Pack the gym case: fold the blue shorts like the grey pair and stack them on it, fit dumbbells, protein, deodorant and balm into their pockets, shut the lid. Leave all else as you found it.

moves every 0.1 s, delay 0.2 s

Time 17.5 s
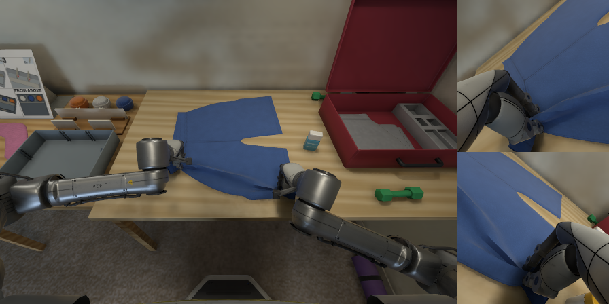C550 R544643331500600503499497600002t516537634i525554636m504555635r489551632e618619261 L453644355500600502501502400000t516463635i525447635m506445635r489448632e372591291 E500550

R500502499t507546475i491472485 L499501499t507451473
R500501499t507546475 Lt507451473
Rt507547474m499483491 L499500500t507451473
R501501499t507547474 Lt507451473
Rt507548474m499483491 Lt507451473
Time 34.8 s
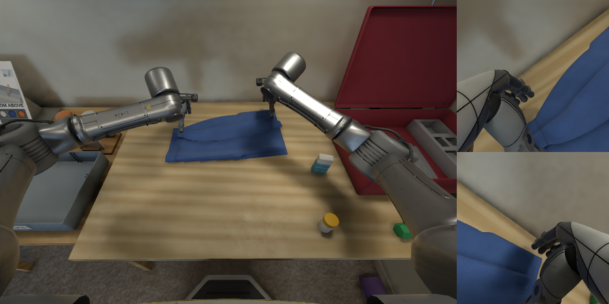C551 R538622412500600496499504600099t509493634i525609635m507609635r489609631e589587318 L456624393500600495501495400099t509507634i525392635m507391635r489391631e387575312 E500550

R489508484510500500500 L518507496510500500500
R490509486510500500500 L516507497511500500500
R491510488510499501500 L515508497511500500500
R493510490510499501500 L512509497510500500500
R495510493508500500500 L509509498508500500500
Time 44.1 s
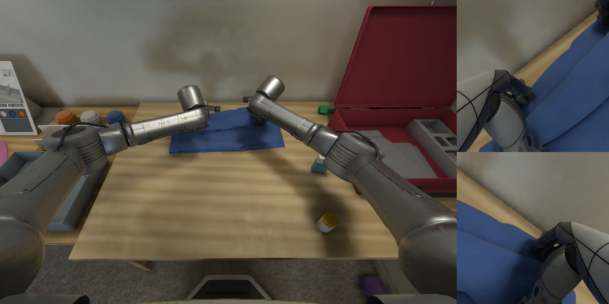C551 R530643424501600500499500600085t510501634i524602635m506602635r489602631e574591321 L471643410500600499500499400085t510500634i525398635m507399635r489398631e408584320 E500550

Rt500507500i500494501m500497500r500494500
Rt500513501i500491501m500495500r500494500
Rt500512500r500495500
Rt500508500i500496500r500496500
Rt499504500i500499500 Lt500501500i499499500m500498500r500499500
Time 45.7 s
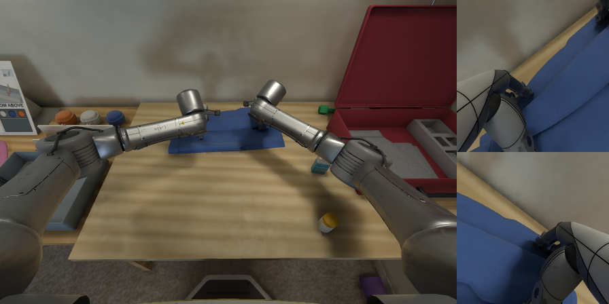C551 R530643418501600501499499600104t508487632i525615634m506618635r489612631e580595317 L471643403500600499500499400104t509512632i525390635m507382635r489387631e404586317 E500550

R501501486t500502500m500494501 L500502485m500504501
R501502485t500503501i500499501m500494501 L499502486m500505500
R500502485t500503501m500495501 L500502485
R500502485t501504501m500494501 L500502485t500501500i500497499m500505501
R500502485t501504501 L500502485m500504501
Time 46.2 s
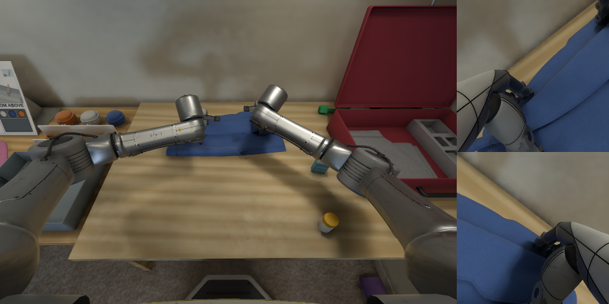C551 R530643411501600501499499600104t509489632i525612635m506614635r489612631e584598314 L471643397500600499500499400104t509508634i525389635m506385635r489387631e401587315 E500550

R501502485t500503500m500495500 L500502485t500502499i500497498m500504501
R501502485 L499502485i500499499m500505501
R501502486 L499502486i500501500
R500502487i500502499 L500502487t500502499i500499500
R500502489m500498501 L500502489
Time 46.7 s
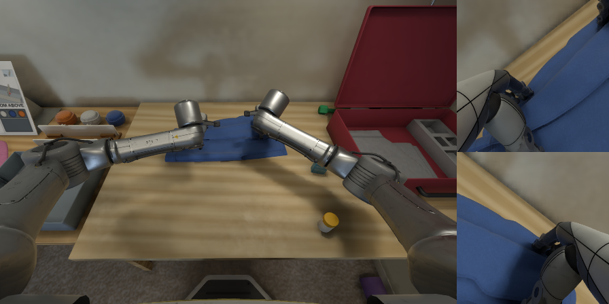C551 R530643404501600501499499600099t510495633i525610636m506610635r489612631e588601310 L471643390500600499500499400103t509508633i525389635m507387635r489387631e397589313 E500550

R501502492i499503499 L500502491i500497499
R501502494m500499500 L500502494i500498499
R501502495i500504498m500499500 L500502495t500499500i500498499
Lm499504500
Ri500501500m500498501 Lt500497500
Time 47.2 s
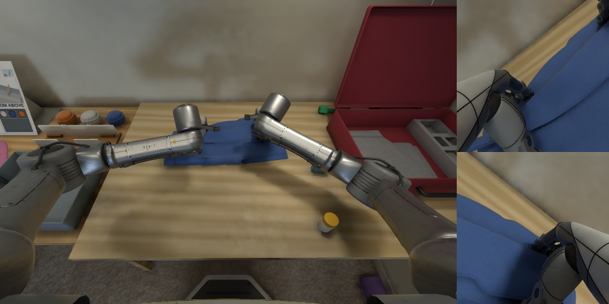C551 R530643400500600501499499600099t510495633i524611635m507611635r489612631e590603308 L471643386500600500500500400104t509509633i525390636m507388635r489387631e396590311 E500550

Ri500502499 Lt500497501i500496498
Lm500503501
Li500495498
R500502499
Li500495497
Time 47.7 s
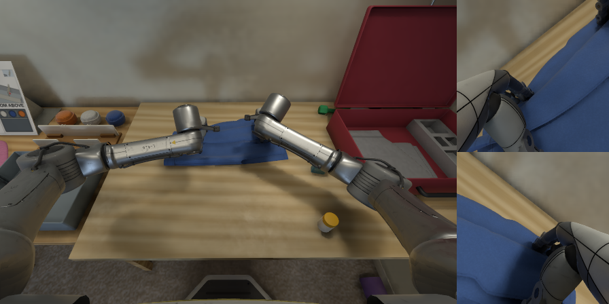C551 R530643399500600500499500600100t510495633i525612635m507612635r489612631e590603308 L471643385500600499500499400101t509507633i525390636m506389635r489387631e396590311 E500550

Li500494497m500502501
Li501493497
Li501492496
Li501497499
Li501500500m500502500
Li500501500
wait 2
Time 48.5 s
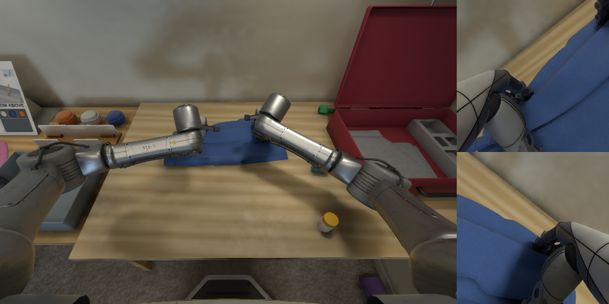C551 R530643400501600501499499600100t510495633i525612635m507612635r489612631e590603308 L471643385500600499500499400102t509507633i525388635m506389636r489387631e396590311 E500550

hold
Lm500501501
hold
Li500496499
hold
R500498498501500501500m499498500 L499498498500500500500i500496498
R499492497502500501500 L499493498502500500500i500499499m501500500
R499486496503500500500 L500488498503499500500
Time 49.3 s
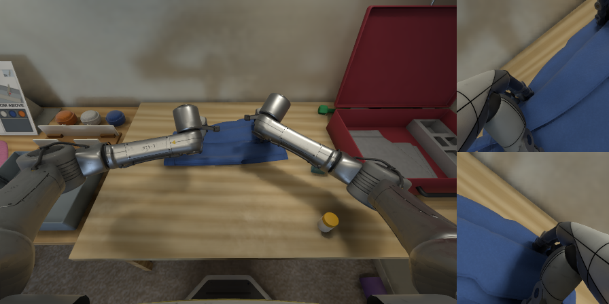C551 R530643399501600501499499600101t510495633i525612635m507611635r489612631e590603308 L471643385500600499500499400102t509507633i525389635m506389636r489387631e396590311 E500550

R500483496504500500500t500498501i500499501m500501500 L501485497504499500500t500501500i500498499m500499499
R500487497t499496500m501502500 L501489498t500503500i500497499
R500494498 L500495499
Lt500502500
hold
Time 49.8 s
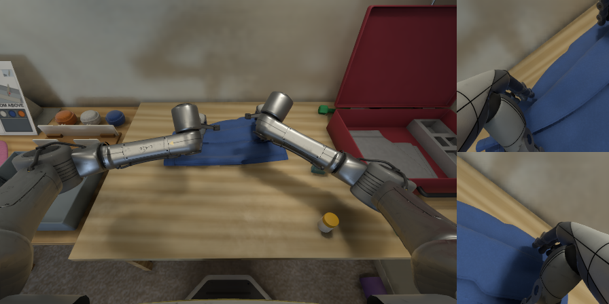C551 R530638398500600506499494600103t509493634i525612635m506611635r489612631e592603307 L471638384500600504501504400100t509507634i525392636m507389635r489387631e394590310 E500550

Rt500502500r500499500 Lt500499500m500501500r500501500
Rt501505500i500496500m500496500r500495500 Lt501495500i500500499m500505500r500504500
R500499498t501508500i500493500m500493500r500492500 L501499499t501492500i500503499m500508500r500508500
R500499496501500500500t502510500i500491500m500490500r500490500 L501499499501500500500t502490500i500506499m500511500r500510500
R500498495t502510500i500491500m500489500r500490500 L501498498i500506499m500511501r500511500
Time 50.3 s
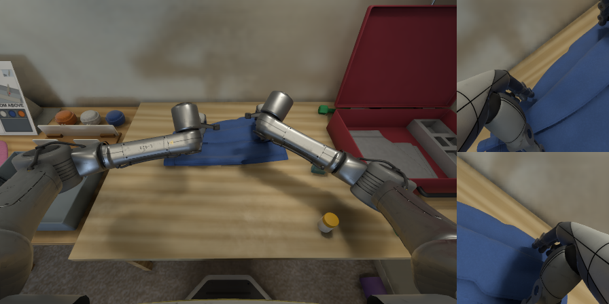C551 R530637398500600505499495600101t509494634i524610636m507611635r489611631e592603307 L471638384500600504501504400101t509508633i524392636m507390635r489389631e394590310 E500550

R499498493501500500500t502511500i500490500m500489500r500489500 L501498497502500500500t501496499i500507499m500511500r500511500
R499498492502500500500t502511500i500489500m500489500r500489500 L501498497t501494500i500508500m500511500r500511500
R499498492502500500500t502511501i501489500m500489500r500489500 L502499497502500500500t501491501i500510500m500511500r500511500
R499498492502500500500t502511501i501489500m500489500r500489500 L502498498502500500500t502489500i501510500m500511500r500511500
R499499492502500500500t502510500i500489500m500489500r500489500 L502499498502500501500t502489500i501511500m500511500r500511500
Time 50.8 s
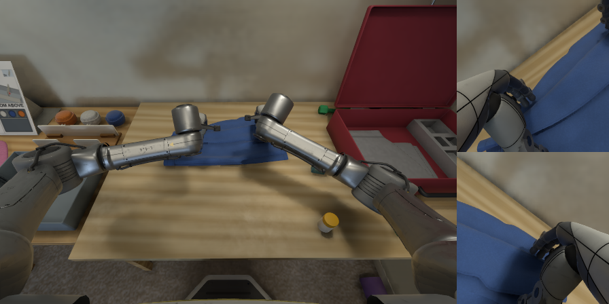C551 R530637396500600508499492600069t512509634i524594636m507595635r489594631e593604305 L472638384500600506501506400075t511496634i524403635m506407635r489405631e394590310 E500550

R500499492502500500500t501509500i500489500m500488500r500489500 L502499498502500500500t502491500i500511500m500511500r500511500
R499499492502500500500t501509500i500489500m500488500r500489500 L502499498502500500500t501491500i500511500m500511500r500511500
R499499493502500500500t501509500i500489500m500489500r500489500 L501499497502500500500t502490500i500511500m500511500r500511500
R499499494502500500500t502510500i500492500r500490500 L502500497502500500500t502490500i500511500m500505500r500511500
R500499494502500500500t501504500i500494500m500494500r500495500 L502499498503500500500t502490500i500511500m500505500r500505500
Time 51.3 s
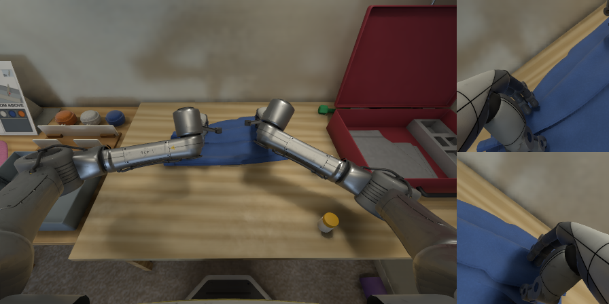C551 R529637392500599511499489599037t514524634i525577636m507577636r489577631e595606302 L473637384500600510501510400043t513481634i525420636m506424635r489423631e394591309 E500550

R500500495t501503500i500495500m500496500r500496500 Lt502490500i500506500m500504500r500504500
R500501496501500500500t500500499i500498500m500499500 L501500498t500499500i500502500m500502500
R499503496t501511497i499493498m500497499 L501503499501500500500t501487496i499509497m500506498
R500506496t500501500i500499500m500499500e500501498 L501506499t500499500i500501500m500501500
R500507497t500502499i500497499m500498499 L501506499t500498500i500502500m500501500
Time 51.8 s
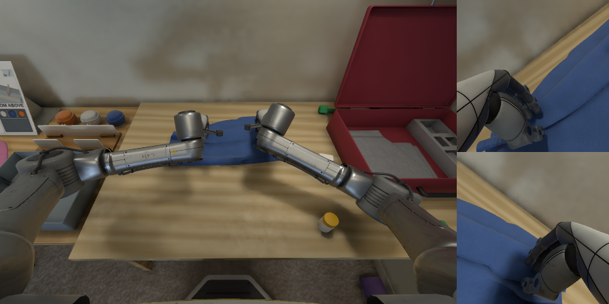C551 R529637390500599514499486599019t516532634i525567636m507567636r489567631e596608300 L473638383500599513501513401019t516468634i525432636m506433635r489433631e395593309 E500550

R501507498t500509497i499495498m500496498 L500506498t500489497i499505498m500503499
R500506498t500499501i500502500m500501500 L500504498t500502501i500499500m500499500
R499503499t500502500i499500500m500499500 L500502499t499502501i500497500r500499500
R500501499t500506498i500496499m500498500r500494500 L500501499i501495502r499500500
Rt499497501i501502501m500501501r499500500
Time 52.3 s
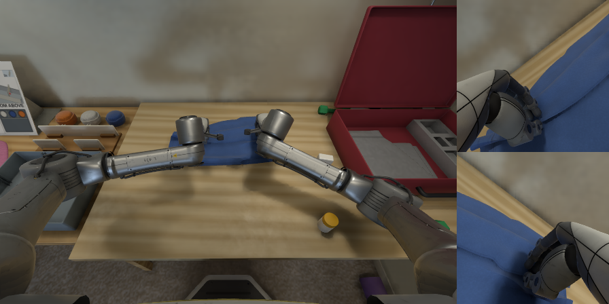C551 R529641389500599514499486599005t517541632i524561634m507564634r489567631e596609299 L474641383500599514501514401004t517458632i524439633m506436634r489433631e395595308 E500550

Ri501504501r500501500
hold
hold
hold
R500500499 L500500499
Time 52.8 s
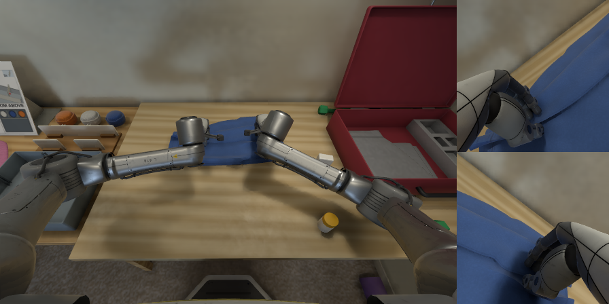C551 R529641389500599514499486599013t516536634i525566635m507566635r489566631e596610298 L474642383500599514501514401014t516465634i525434635m506434635r488433631e395595308 E500550

R500502499 L500502499
R499504500 L500503499
R500505500 L500504500
R500504499 L500504500
L500502499
R500502500t500498501 Li500499500
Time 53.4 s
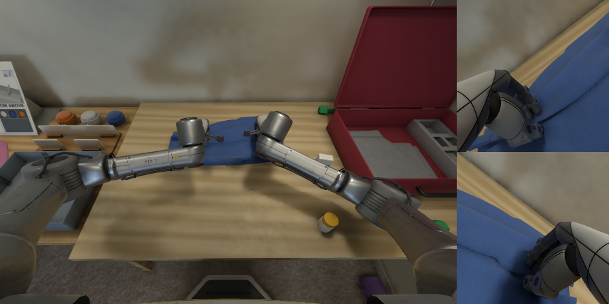C551 R529643389500599514499486599014t516536634i525566635m507566635r489567631e596610298 L474643383500599514501514401014t516465634i525434635m506434635r488433631e396596308 E500550

hold
Lt500502501
Lm500500501
R500502499
R500501499t500498500 L500501500
Rt500497500
Lt500502500
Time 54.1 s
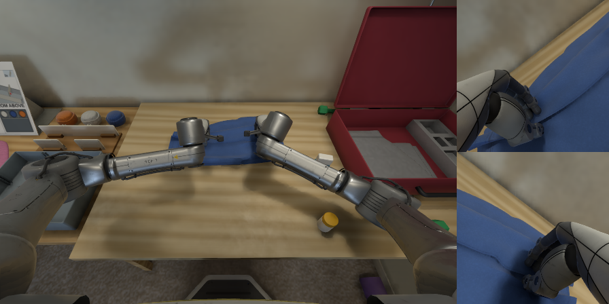C551 R529643390500599514499486599014t516536634i525566635m507566635r489567631e596610299 L474643383500599514501514401014t516464634i525434635m506434636r488433631e396596308 E500550

Lm500499500
Rt499497501m500500499
hold
R500501501t499492501i500505500m500505499r500505500 L500501500t499506501i500496500m500495500r501496500
R500501504499500500500t498488501i500510501m500508501r500508500 L500501502499500500500t498510501i500492500m500491500r501493500
R500501505498500500500t497483500i500514500m500511501r500511500 L500501504497500500500t498515500i500487500m500486500r500490500
R500501506497500500500t497480500i500512500m500511501r500511500 L500502505497501500500t497519499i500488500m500485499r500489500
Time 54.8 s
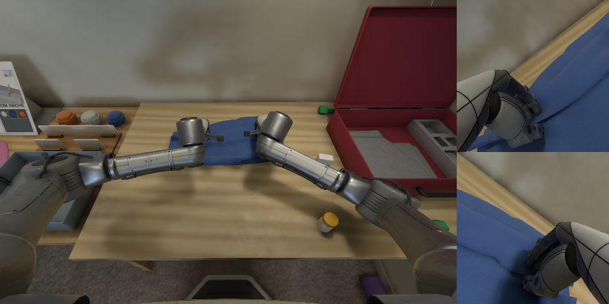C551 R529642390500599514499486599016t516534634i525567635m507567634r489567631e595610299 L474643384500599514501514401016t516465634i525433635m506433635r488433631e396596308 E500550

R501501506497500500500t497480499i500508500m500510500r500509500 L500501505497501500500t497521499i500491500m500490500r500490500
R500501506498500500500t497482499m500506500 L499501504498500500500t497519499i500495500m500496500
R500501505498500500500 L499501504498500500500t498515500i500497500
R500501505498500499500 L499501504498500501500i500498500
R501501504498500499500t500506500i500495499m500498499r500498500 L499501503498500501500t500494501i500504500m500502500r500502500
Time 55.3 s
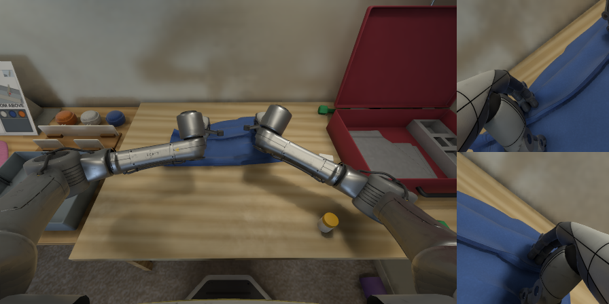C551 R529642393500600510499490600051t513515633i525582636m507582635r489582631e593608302 L474643386500600509500509400049t513483633i525418635m506417635r489418631e397594310 E500550

Rt502525498i499488498m500494499r500494500 L500501501499500500500t502473497i499514498m500506499r500505500
Rt504543491i498479495m500490497 Lt504456489i498523494m500510497
R500500499t504543487i498479494m500489497r500495500 Lt504457487i498523494m500512497r500505500
Rt502524492i499485496m500489498r500495500 Lt501478493i499514497m500510499r500506500
Rt498502501i500495500m500493500r500492500 Lt498499502i500504501r500509500
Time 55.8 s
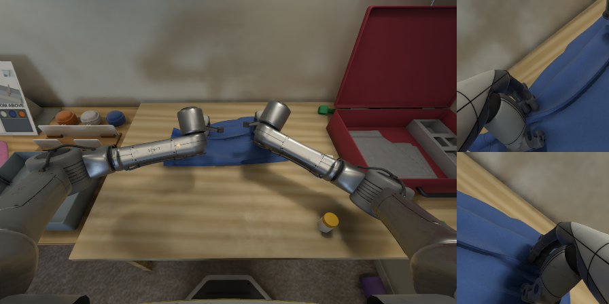C551 R529643395500600507499493600027t516531632i524571634m507576634r489578631e592607304 L474643388500600506500506400024t516466631i524430633m506423634r489421631e398593311 E500550

Rt497494504i500498501m500497502r500491500 Lt497506503i500502501m500503501r500510500
Rt497491505i500499502r500491500 Lt497508504i500501501m500502501r500509500
Rt497491504m500499502r500493500 Lt497509504r500507500
Ri501501501r500494500 Lt498508503i501499501m500500501
Rt499496501i501501501m500498501 Lm500500501r500503500
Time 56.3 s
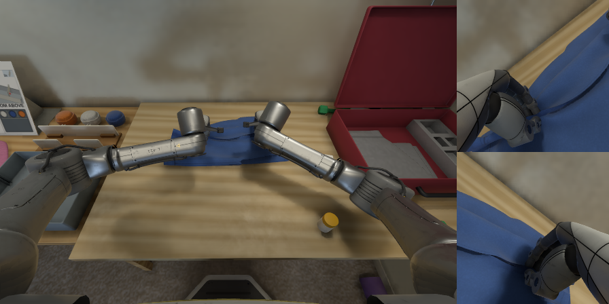C551 R529643395500600507499493600005t518543630i524562633m507566633r489567631e592607304 L474643388500600506500506400004t518456630i524438633m506433633r489433631e398593311 E500550

Rt499497501r500497500 Lt499504501i501498501r500502500
Rt499497501 Lt499503501
Rr500498500 Lt499503501
Lt499503501r500501500
hold
Rt499498501 Lm500500501
Li500498501
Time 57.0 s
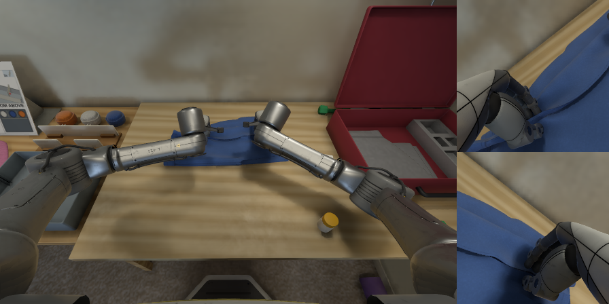C551 R529643395500600507499493600013t516534634i525562634m507564635r489560632e592607304 L474643388500600506500506400014t516465633i525436635m506433635r489438632e398593311 E500550

hold
Rt500499500i500501501r500498500 Li500499501r500501500
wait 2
Lm500501500
Rt500505499i500498499m500498500 Lt500495499i500503499m500502499
Rt502520493i499490496m500494498 L499500499t502481494i499511496m500506498r500501500
Rt504535485i497481492m499489496 Lt504466485i497519492m500511496
Rt505538479i497478489m499488494 Lt505462479i497522489m499512495
Rt504535480i497479490m499489495r500499499 Lt504465480i497521490m499511495r500502500
Rt504535480i498478489m500489495r500498500 Lt504466480i498522489
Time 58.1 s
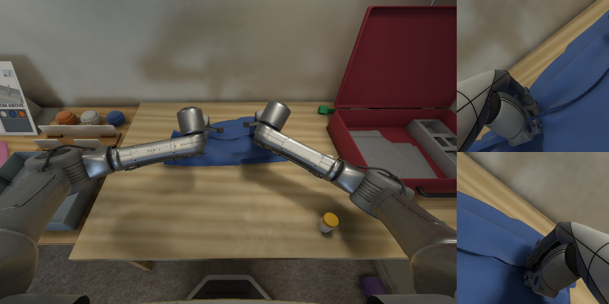C551 R529643395500600507499493600000t518543631i524558633m506560634r489559632e592607304 L474643388500600506500506400001t518457632i524441634m507438634r489440632e398593311 E500550

Rt504535480i498477489m500489495r500498500 L500500499t504465480i498523489m500510496r500502500
Rt504536480i497476489m500488495r500497500 Lt504465480i497524489m500511496r500503500
Rt505536479 Lt504465480m500512495
R500500499t505536479i496475488m499487495r500498500 Lt504465480i495525488
Rt505537478i496475487m499486494r500497500 L500500499t505464479i495526487m500513494r500502499
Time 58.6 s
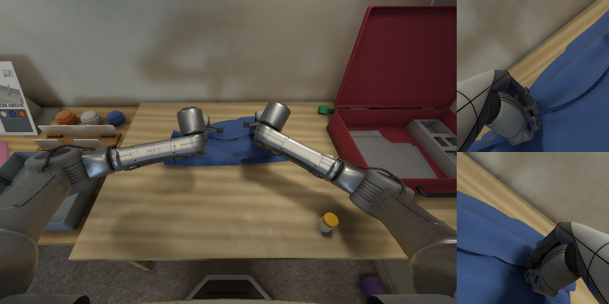C551 R529643395500600507499493600000t518544631i524559634m507559634r489556632e592607304 L474643387500600506500506400000t518455631i525440635m506439634r489442632e398593311 E500550

Rt505537478i495475487 Lt505464479
Rt505538478 L500500499t505463479r500502500
Rt505538478i495475487 Lt505463479i494526487m498514494
Rt505538478m497486493 L500500499t505463478r500502500
Rt505538478i494474487r500498499 Lt505463478i494527487
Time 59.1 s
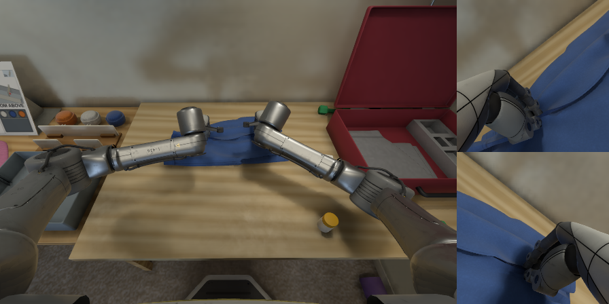C551 R529643395500600507499493600000t518545632i525557635m508558635r489553632e592607304 L474642388500600506500506400000t518455632i526441635m508440634r489445632e398593311 E500550

Rt505538478 Lt505462477i494528486m500514493
R500500499t505538478m500487493 Lt505462477m500514493r500501500
Rt505539477i494473486m500487493 Lt505461477r500502500
Rt505539477 Lt505461477i494528486m499514493
Rt505539477m498486493 Lt505461477
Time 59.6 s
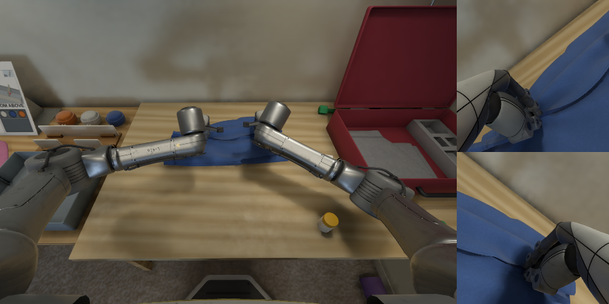C551 R529642395500600507499493600000t518545632i525558635m508556635r489552631e592607304 L474642388500600506500506400000t518455632i525441636m506441635r489447632e398593311 E500550

R500499500t505539477 L500499500t505460477m499515493
R500497500t505539477 L500497500t506460476m498515493
R500494501t505539476 L500495501t506460476i493528485
R500492502t505540476 L500492502t506460476
R500490503t505539476 L500490502t505460476
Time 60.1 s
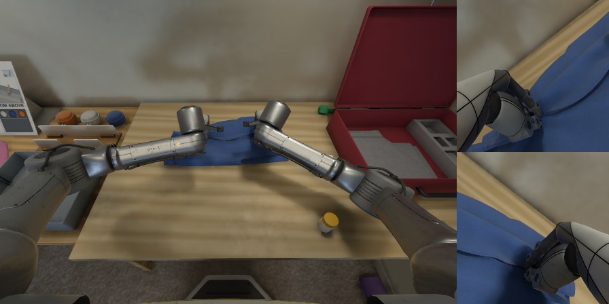C551 R529642395500600507499493600000t518545632i525558636m504555635r489551631e592606304 L474642388500600506500506400000t518454633i526442636m504443635r489448632e398592311 E500550

R500490502t505539476 L500490502t505461476
R499491501t505539476i493472485 L500492502t505461476
R500493501t505539476 L500494501t505461476
Rt505539476 L500496500t505461476
Rt505539476i493473486 Lt505461476
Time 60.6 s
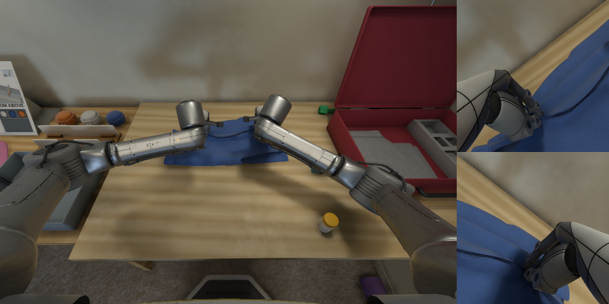C551 R529638396500600507499493600000t518545632i526557636m504555634r489551631e592605305 L474638389500600506500506400000t518454632i526442636m504442636r489448632e398590312 E500550

R500499499t505539476 Lt505461476
Rt505539476 Lt505461476
Rt505540476i493472485 Lt505461476
R500500497t505540476m501487493 L500500498t505461476
R500501494t505540476 L500501496t505461476
R500502492t505540476 L500501494t505461476
R500502492t506540476 L500501493t505461476
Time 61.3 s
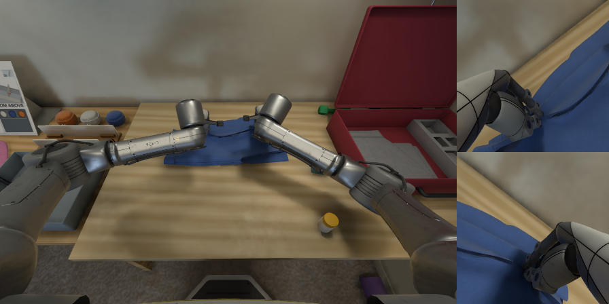C551 R529637396500600507499493600000t518546632i526557636m507555635r489551631e592604306 L474638389500600506500506400000t518454632i526442636m504442636r489448632e398590312 E500550

R500501493t506540476 L500501494t505461476
R500501494t506540476 L500501495t505461476
R500501496t506540476 Lt505461476
Rt506540476 L500500498t505461476
Rt506540476 Lt505461476
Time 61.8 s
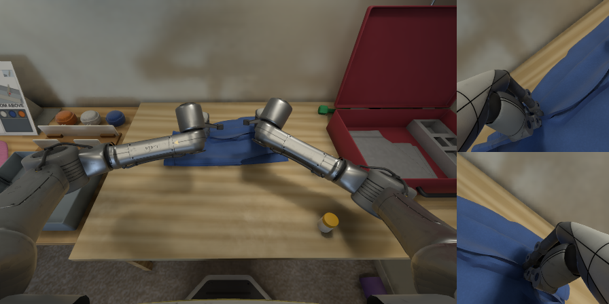C551 R529639393500600507499493600000t518545633i526557636m509555635r489551631e593606304 L474639386500600506500506400000t518454632i526442636m504442636r489448632e397591311 E500550

Rt506540475i492471485 Lt505461476
Rt506540475 Lt505461476
Rt505539477i492472486 Lt505462477i493528486
Rt503527486i495482491m498494495r499506501 Lt503474486i495518491m502507495r499494501
Rt499502498i499506499m499509499r499516501 Lt499500498i498498498m502493499r500488500
Rt497483502i499513499m498515500r500521501 Lt496519502i500480501m502485500r500475502
Rt496478502i503516499m500515501r500515500 Lt496524502i501483499m501482500r500481500
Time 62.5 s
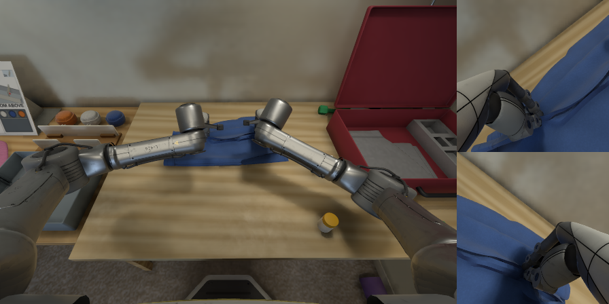C551 R529639393500600507499493600000t518545633i525557636m508555635r489552631e593606303 L474639386500600506500506400000t518453632i525442636m504444635r489447632e397592311 E500550

Rt496477502i501516499m499516501r501511499 Lt496523503i501484500m501486501r500488499
Rt498491500i501508500m500508500 Lt498509501i500496499m500493501
Ri500501500r500504500 Lt500501500m500499501r500499499
Rt500502500 Li500502500
hold
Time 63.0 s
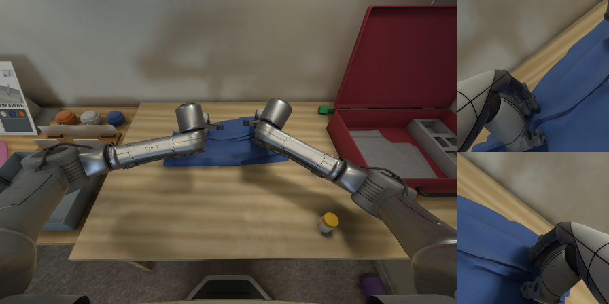C551 R529639393500600507499493600037t514524634i525577635m506576635r489575631e593606303 L474639386500600506500506400037t514476634i525423635m507424635r489424631e397592311 E500550

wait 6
R500494499 L500494499
R500488499 L500489499
R500485498 L500486499
R500487498 L500487499
R500492499 L500491500
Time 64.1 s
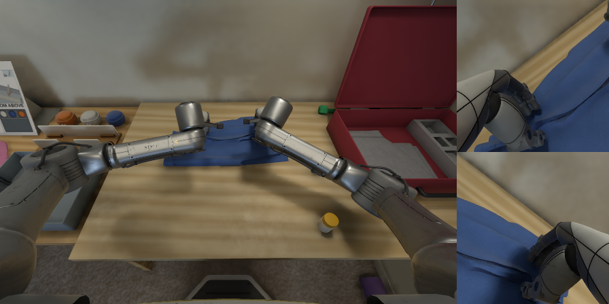C551 R529637393500600507499493600034t514526634i525576635m507576635r489576631e593606304 L474637386500600506500506400034t514475634i525424635m507424636r489424631e397591311 E500550

hold
L500499499
hold
R500498499t500501500i500498500m500499500r500498500 Lt500499500i500502500m500502500r500501500
Rt501505500i500495500m500496500r500495500 L501499498500501500500t501496500i500505500m500506500r500505500
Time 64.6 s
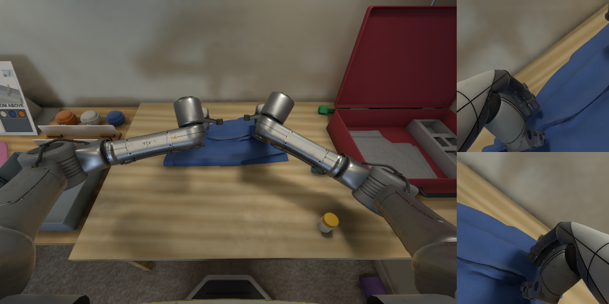C551 R529634393500600507499493600034t514526634i525576635m507576635r489576631e593604305 L474633386500600506500506400034t514475634i525424635m507424636r489424631e397589312 E500550

R500497499500499500500i500495500r500495500 L501498497500502500500
R501496499500497500500t501504500i500495500m500496500r500495500 L502496496500504500500t501496500i500505500m500506499r500505500e498494502
R502495499500495500500t501504500i500495500m500496500r500495500 L504495495500506500500t500497501i500505500m500506500r500505500
R502493499500493501500i500495500m500496500r500495500 L506494493500508500500t500497501i500505500m500505500r500505500
R501492499500492501500t501503500i500494500m500496500r500495500 L507492492500510500500t501496500i500505500m500505500r500505500
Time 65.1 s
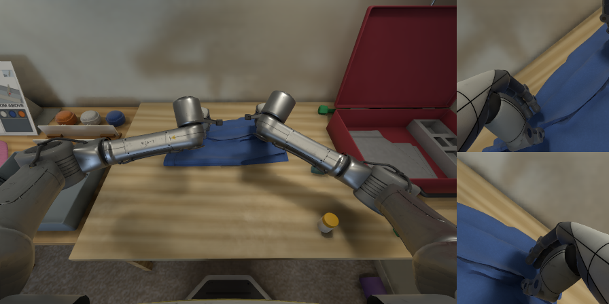C551 R529633393500600507496493600024t515531634i525570636m507572635r489570631e594604305 L475632385500600506496506400023t515470634i525430635m506431635r489429631e396588312 E500550

R502491499500490500500t501504500i500494500m500496500r500495500 L509491491500513500500t501494500i500505500m500506500r500505500
R502491498500488500500i500494500m500496500r500495500 L511491491500515500500t501494500i500505500m500505500r500505500
R502491497500488500500t501504500i500494500m500495500r500494500e513487502 L512491490500516500500t501495500i500505500m500505500r500505500
R502492497500488500500t501504500i500494499m500495500r500494500 L513493489499516499500t501495500i500506500m500506500r500505500
R501493497499487500500i500494499m500495500r500494500 L515494488499517499500t501495500i500506500r500505500
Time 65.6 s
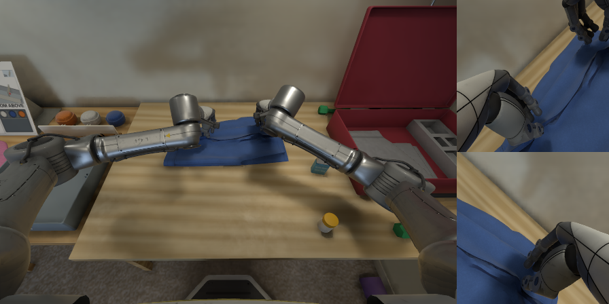C551 R530629392499600507478493597011t516536634i525561636m507566635r489563632e599600305 L479629381501600506474506404008t516463635i525438636m506440636r489437631e393585312 E500550

R500494498499487501500t501504500i500496500m500495500 L515494489500517500500t501495500i500505500r500505500
R500495498500487501500t501504500m500495500 L515494489500516500500t501495500
R500496497500487501500m500495500 L515496489499516499500t500496499i499503499m500502499
R500497497500487500500t501504500m500496500 L516497489499517499500t502482493i497511495m500505497
R500499497500487501500t501504500 L516498489500517499500t504469484i496518491m499509495e503488507
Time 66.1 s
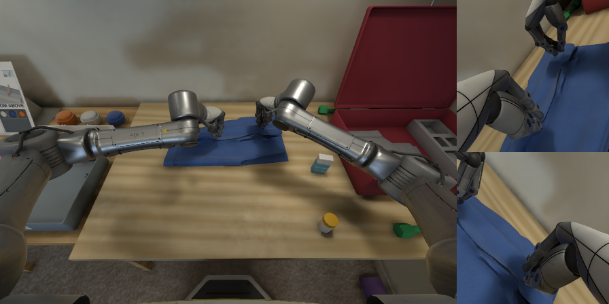C551 R530626391497600506456494589000t517542634i525555636m507558635r489556632e605594305 L487626376502600505446505416000t517457635i525444636m506445636r489444631e392580313 E500550

R498500497500487501500t500501500m500499500 L517499489500516499500t506457473i494525486m499513492
R498499497501488501500t501511496i498493497m500496498 L517500489500516499500t506459474i495526486m499512493
R496500497501488501500t503527488i496484493m499492496 L519501490500516499500t505461475m500509495
R494501496501487501500t505540477i494477487m499488493 L519502490500516499500t505465477m500503499
R493501496501487501500t506541474i493475486m499488493 L520503490500517499500t504466478m500501500
